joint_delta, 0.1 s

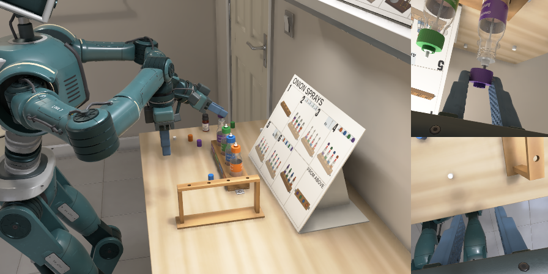R joints 95 62 -85 125 -83 96 -116, 362 -233 1030, 1 0 -100, 0 -100 0, 39. L joints 82 16 -92 101 -152 91 95, 562 23 1003, 80 12 -59, -15 99 0, 26. Torso joints 411. Base. Camera 301 -1313 1575, 14 89 -44, 98 -17 -4

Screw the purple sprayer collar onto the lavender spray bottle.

L495501496499494496503475 B500500500
